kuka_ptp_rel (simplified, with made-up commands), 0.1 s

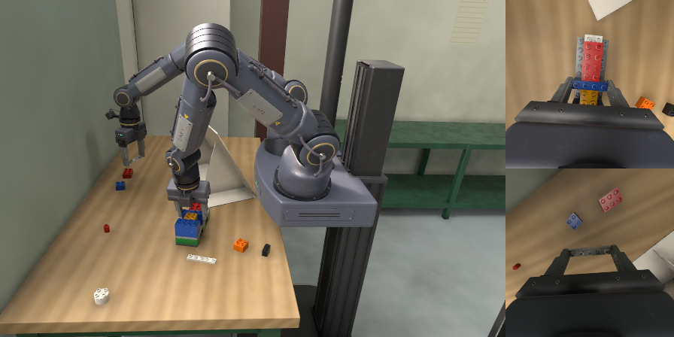R joints -23 66 -40 67 19 56 16, 603 -167 916, 0 0 -100, -39 -92 0, 79. L joints 11 46 13 120 -39 21 -64, 371 116 866, -5 -29 -96, -99 17 0, 63. Torso joints 591. Base. Camera 272 998 1439, -7 -90 -43, -100 6 4

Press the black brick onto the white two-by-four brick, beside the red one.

R: GRIP(69.1)
L: GRIP(76.1)
